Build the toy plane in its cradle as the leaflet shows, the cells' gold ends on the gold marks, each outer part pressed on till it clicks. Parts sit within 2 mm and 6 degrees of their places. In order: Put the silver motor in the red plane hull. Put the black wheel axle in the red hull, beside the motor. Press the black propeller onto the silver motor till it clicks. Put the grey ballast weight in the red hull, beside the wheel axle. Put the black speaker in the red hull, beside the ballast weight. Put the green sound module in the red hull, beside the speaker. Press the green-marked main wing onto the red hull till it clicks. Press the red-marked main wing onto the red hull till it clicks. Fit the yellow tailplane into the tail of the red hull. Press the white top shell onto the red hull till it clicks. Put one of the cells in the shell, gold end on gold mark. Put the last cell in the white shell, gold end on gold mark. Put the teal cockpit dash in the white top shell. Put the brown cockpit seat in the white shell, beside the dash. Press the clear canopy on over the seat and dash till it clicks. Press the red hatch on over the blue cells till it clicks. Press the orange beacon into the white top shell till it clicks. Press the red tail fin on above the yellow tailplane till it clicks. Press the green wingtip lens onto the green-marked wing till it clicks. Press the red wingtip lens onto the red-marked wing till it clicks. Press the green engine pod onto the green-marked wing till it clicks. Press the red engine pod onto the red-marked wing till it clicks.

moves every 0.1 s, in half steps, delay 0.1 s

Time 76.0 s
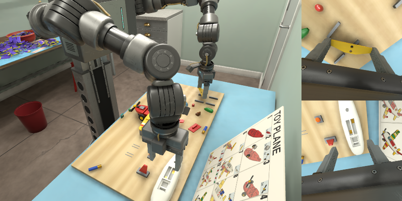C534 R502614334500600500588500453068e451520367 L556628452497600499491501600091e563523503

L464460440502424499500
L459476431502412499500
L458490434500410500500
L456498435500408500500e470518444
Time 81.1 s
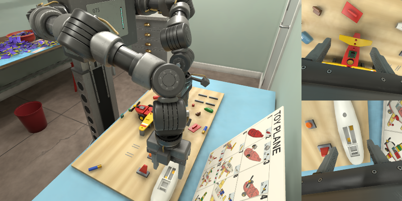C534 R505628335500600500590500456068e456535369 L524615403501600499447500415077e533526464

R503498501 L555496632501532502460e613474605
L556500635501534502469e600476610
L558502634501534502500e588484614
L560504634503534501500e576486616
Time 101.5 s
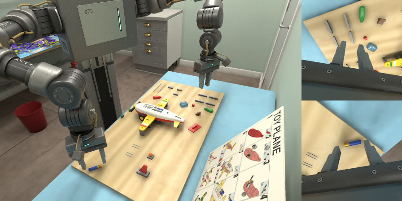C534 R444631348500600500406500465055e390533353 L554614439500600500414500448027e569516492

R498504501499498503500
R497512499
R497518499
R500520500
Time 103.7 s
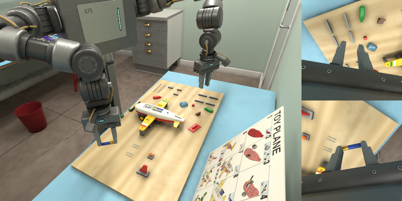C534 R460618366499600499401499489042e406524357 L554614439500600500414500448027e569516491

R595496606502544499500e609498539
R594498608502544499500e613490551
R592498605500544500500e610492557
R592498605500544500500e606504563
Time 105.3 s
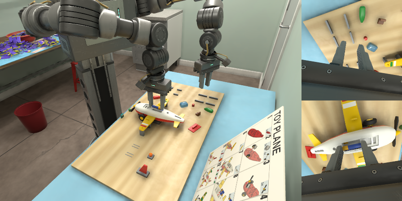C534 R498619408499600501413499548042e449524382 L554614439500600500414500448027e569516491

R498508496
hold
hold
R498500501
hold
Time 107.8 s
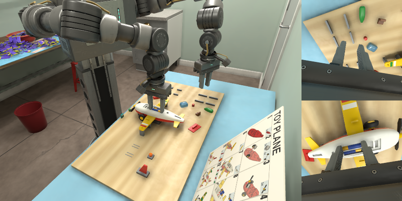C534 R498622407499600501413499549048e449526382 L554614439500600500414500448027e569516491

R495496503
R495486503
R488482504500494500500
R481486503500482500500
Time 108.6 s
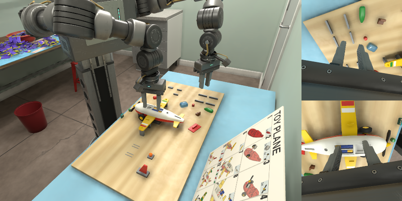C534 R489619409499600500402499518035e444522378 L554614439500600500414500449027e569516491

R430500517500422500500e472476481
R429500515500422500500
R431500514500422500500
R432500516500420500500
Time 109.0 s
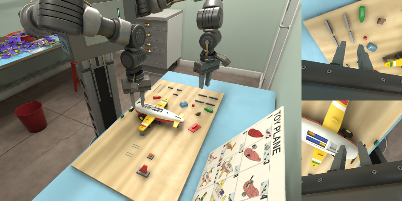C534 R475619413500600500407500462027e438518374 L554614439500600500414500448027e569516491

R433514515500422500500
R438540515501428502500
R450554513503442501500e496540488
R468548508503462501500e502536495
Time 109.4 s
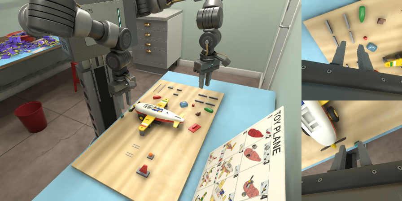C534 R461624416500600500441500420027e436522372 L554614439500600500414500448027e569516491

R484532504500480500500e503526496
hold
hold
hold
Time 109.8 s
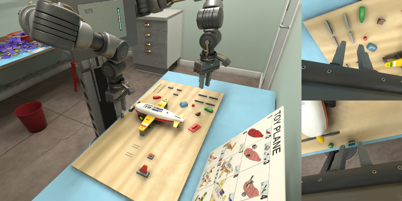C534 R458630417500600500452500412027e436526371 L554614439500600500414500448027e569516491

hold
R499506498500498500500
R497512499
R498518501500498500500
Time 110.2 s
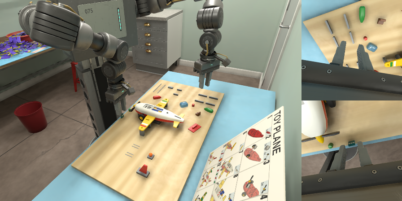C534 R458631417500600500453500412027e436527371 L554614439500600500414500449027e569516491

R501518502
R501514502
R500508500
R500504500
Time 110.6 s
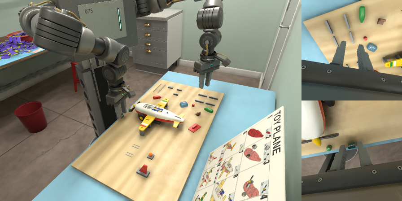C534 R458634417500600500453500412027e437530371 L554614439500600500414500448027e569516491

hold
hold
R500500500500500500482
hold
hold
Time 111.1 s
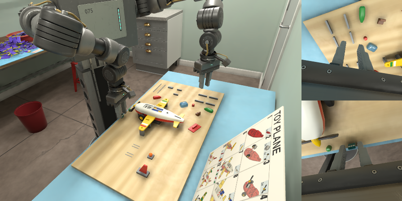C534 R458634417500600500453500412017e437530371 L554614439500600500414500448027e569516491

hold
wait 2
R500486500
R504466500
R522434499
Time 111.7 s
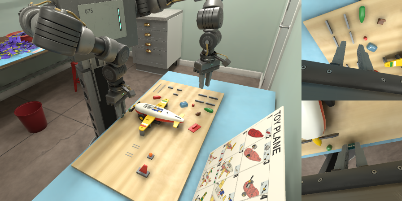C534 R459631417500600500453500412016e437527371 L554614439500600500414500448027e569516491

R548414501
R584426500
R611450500500502500500e539458543
R608478499
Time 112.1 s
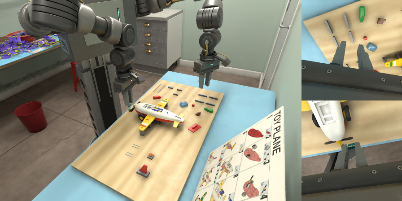C534 R474617417500600500453500412016e441515377 L554614439500600500414500448027e569516491

R588494499500502500500
R549502499
R517504498
hold
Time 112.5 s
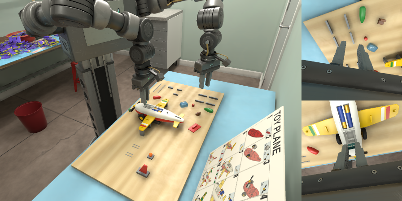C534 R486616416499600500452500412016e446515382 L554614439500600500414500448027e569516491

hold
hold
hold
R500504500499502498500
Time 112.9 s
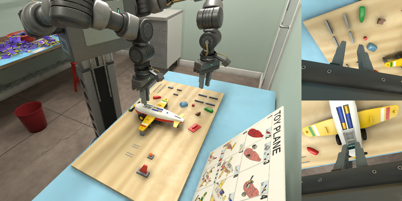C534 R486616416500600500452500412016e446515382 L554614439500600500414500449027e569516491

R498510501
R496514502
R499512503
R501508502
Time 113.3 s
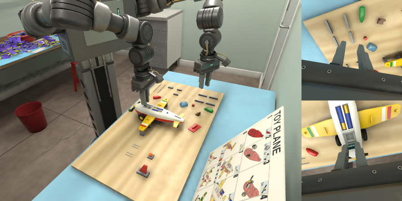C534 R486619416501600500451500413016e447517382 L554614439500600500414500448027e569516491

hold
hold
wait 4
R503498501
R503502501503500501500
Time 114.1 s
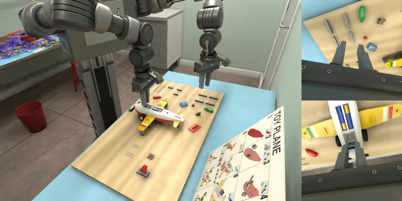C534 R486619417501600500451500413016e447518382 L554614439500600500414500448027e569516491

R501508502
hold
R500506500
hold
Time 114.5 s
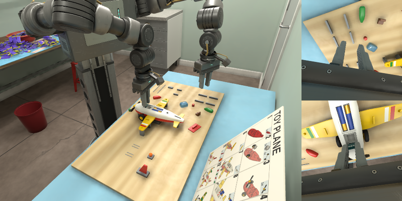C534 R486620417500600501451501413016e447519381 L554614439500600500414500448027e569516491

hold
hold
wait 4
R497500499497500499500
R497496499
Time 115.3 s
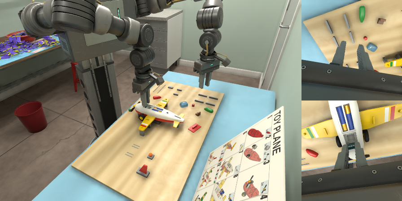C534 R486620417500600500451501413016e447518382 L554614439500600500414500448027e569516491

R497494499497500499500
hold
hold
R500500500
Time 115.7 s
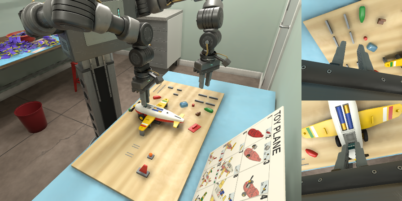C534 R486619417501600499451500413016e447518382 L554614439500600500414500448027e569516491

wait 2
R500500500
R502500499
R501500497503502501500
R501504497
R500506500
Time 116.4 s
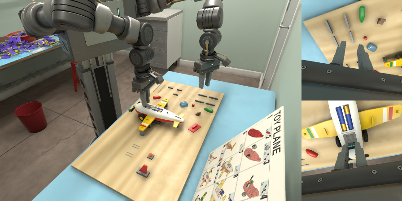C534 R486619416500600500450500413016e446518381 L554614439500600500414500448027e569516491

R500508500
R500506500
hold
hold
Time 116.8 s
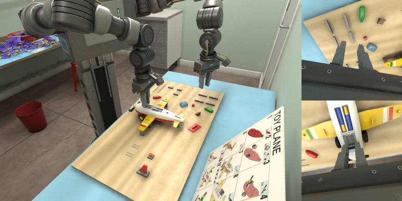C534 R486620416500600500450500413016e447519381 L554614439500600500414500448027e569516491

hold
hold
R498502501
hold
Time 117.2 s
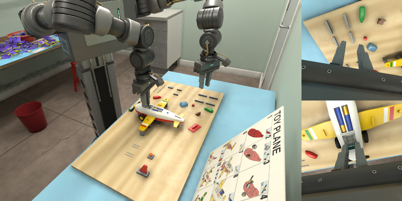C534 R486621416500600500450501413016e447519381 L554614439500600500414500448027e569516491

R500502500
hold
hold
hold
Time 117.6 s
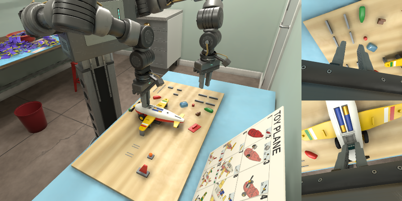C534 R486621416500600500450501413016e447520381 L554614439500600500414500448027e569516491

R498500501500500500514
R498500501500500500506
R500500500
hold
hold
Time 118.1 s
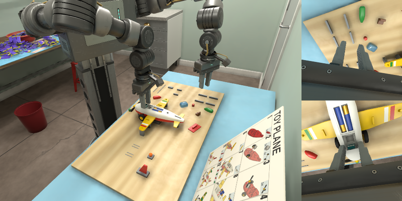C534 R486621416500600500450501413030e447520381 L554614439500600500414500448027e569516491

hold
hold
hold
R500496500 L497500495
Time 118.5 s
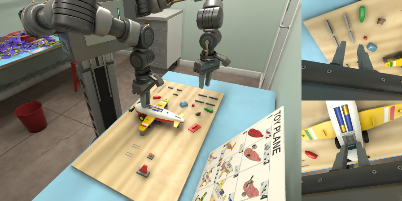C534 R486621416500600500450501413022e447520381 L554614439500600500414500448027e569516491

R498486501 L494500485
R498474492 L485510463
R498464471 L473524433
R496466441500498500505 L465546412
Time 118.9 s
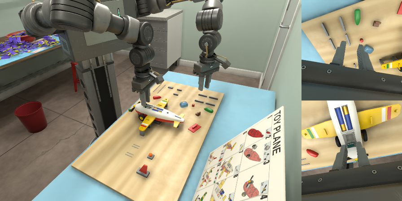C534 R486616414500600500450500413022e445516380 L551616432499600500414499448027e566518484

R489480406 L466568402e448552403
R486496385 L473570419e450548418
R487500378500500500497 L482550449499502498500e466534450
R486500380 L492526477
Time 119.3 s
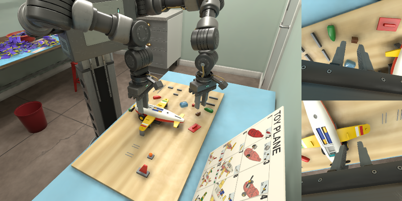C534 R484614392500600501451501413027e434514372 L545629415500600501414500449027e556527467

R488498380
R489498377498500501500
R490498379 L500500500
R490498383
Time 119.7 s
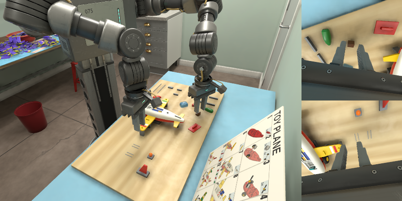C534 R482614367500600500451500413024e427515367 L545630415500600500414500449027e556528466

R491498389
R491498412e496518493
R494498442
R497500472
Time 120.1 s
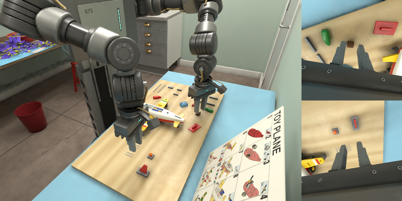C534 R480613348500600501451500413024e426518366 L545630414500600500414500449027e556528466

hold
hold
R500498500
hold
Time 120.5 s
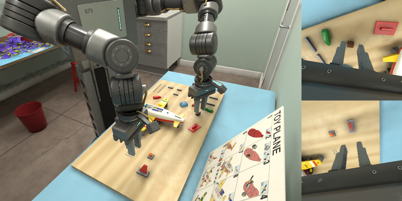C534 R480613347500600500451500413024e426518366 L545630415500600500414500449027e556528466

L498502501500494500500
L499508503500482500500
L500514504500480500500
L502518504500486500500
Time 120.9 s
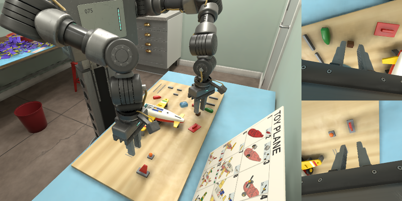C534 R480613347500600500451500413024e426518366 L545632415500600500419500441027e556530467

L503516501
L501510502
hold
hold
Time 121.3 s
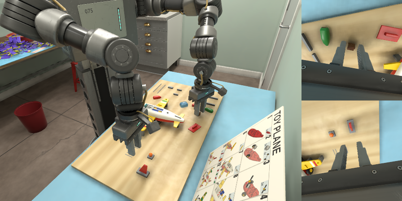C534 R480613347500600500451500413024e426518366 L545634415500600500420500439027e556532467

L500500500
L500500500500500500482
hold
hold
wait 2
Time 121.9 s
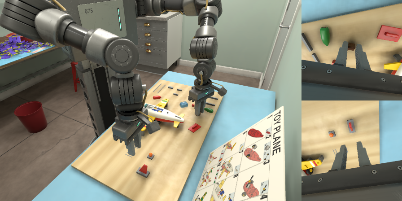C534 R480613347500600500451500413024e426518366 L545634415500600500420500439016e556532467

hold
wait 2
L497478499
L490454498500498500500
L465420498500492500500
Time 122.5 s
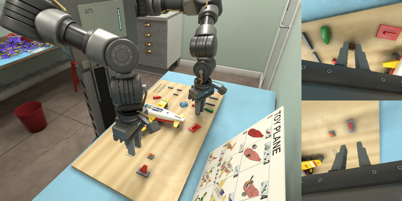C534 R480613347500600500451500413024e426518366 L545630415500600500421500439016e556529467

L433402497500486500500
L398422496500478500500
L371462496503472501500
L357490495503470501500e446498445
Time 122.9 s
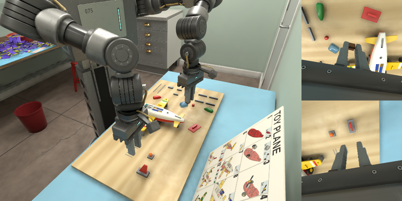C534 R480613347500600500451500413024e426518366 L526615414500600500431500428016e552521464

L356500493500470500500e436506439
L361504495500472500500e432508441
L379502499501474502500e429494447
L412502501501482502500e444484464
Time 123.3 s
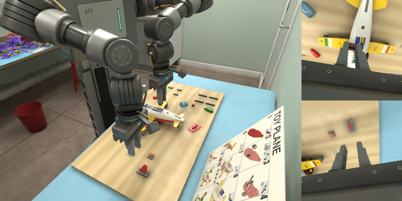C534 R480613347500600500451500413024e426518366 L497615413500600500447500415016e538521451

L451500501500490500500
L480500501
R503500501 L496498500498498501500
hold
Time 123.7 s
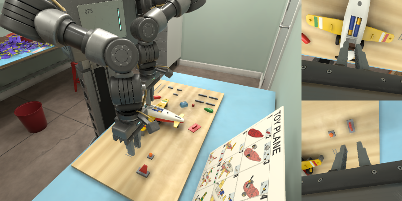C534 R480613347500600500451500413024e426518366 L491615413500600500451500413016e533520449

hold
L500508500
L500514500500498500500
L501518502
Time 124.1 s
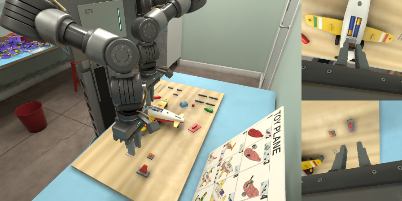C534 R480613347500600500451500413024e426518366 L491616413500600500451500413016e533521449

L501518502
hold
hold
hold
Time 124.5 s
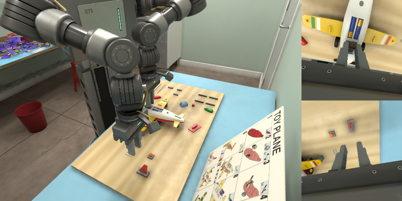C534 R480613347500600500451500413024e426518366 L491619413500600499452500412016e533523448

L500500500
hold
L501500502
hold
L499502503
L499506503
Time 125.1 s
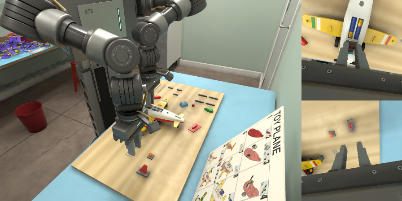C534 R480613347500600500451500413024e426518366 L491619414500600499452500412016e534523448

L499508503
L500506500
L500506500
L500506500
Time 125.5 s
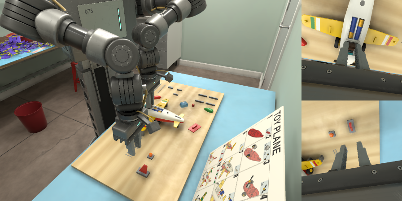C534 R480613347500600500451500413024e426518366 L491620414500600499452500412016e534524448

hold
L500504500
L500504500
L500504500
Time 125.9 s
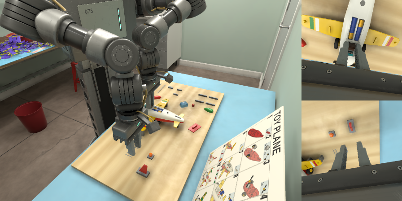C534 R480613347500600500451500413024e426518366 L491621414500600500452500412016e534525448

L500502500
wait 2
L500502500500500500514
L500502500500500500506
hold
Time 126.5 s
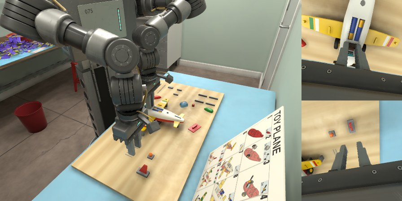C534 R480613347500600500451500413024e426518366 L491622414500600500452500412030e533525448

hold
hold
hold
L500494500
L500488500
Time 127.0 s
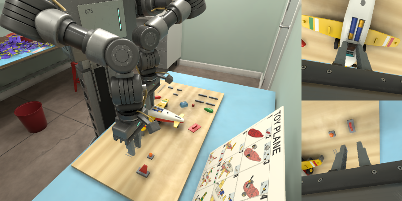C534 R480613347500600500451500413024e426518366 L491621414500600500452500412022e533525448

L500482500
L500480500
L510482506500496500500
L527490513500486500500
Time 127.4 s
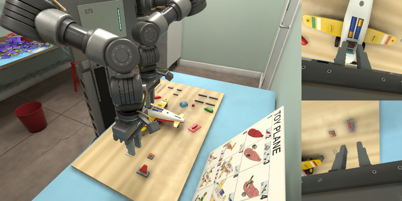C534 R480613347500600500451500413024e426518366 L492618414500600499453500412022e534522449

L555500527500470500516
L586510542502452499500
L603522554500440500500
L612536558500436500500e585528575
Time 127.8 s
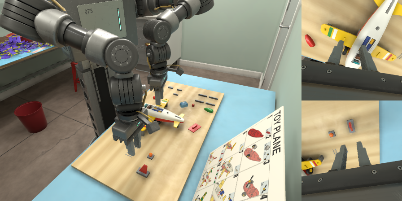C534 R480613347500600500451500413024e426518366 L507619422501600500482500402038e548524459

L608544558501438502500e578528578
L602544555501440502500
L581536545502452499500
L554522528502468499500
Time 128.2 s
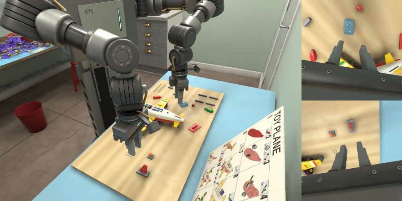C534 R480613347500600500451500413024e426518366 L528628433500600500523500403038e562531474

L525510514499484498500
hold
hold
L499498498
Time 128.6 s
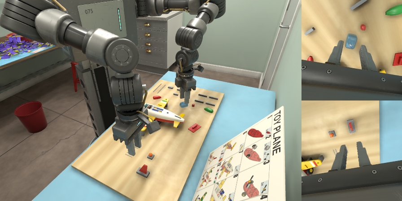C534 R480613347500600500451500413024e426518366 L531629435500600500530500405038e564532477

hold
hold
L499508503
L499516503501502502500
L499524503
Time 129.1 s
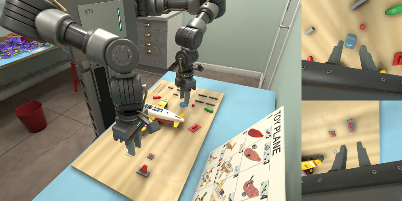C534 R480613347500600500451500413024e426518366 L531630435500600500530500405038e564533477

L501526502
L499522503
L498512501
L500504500
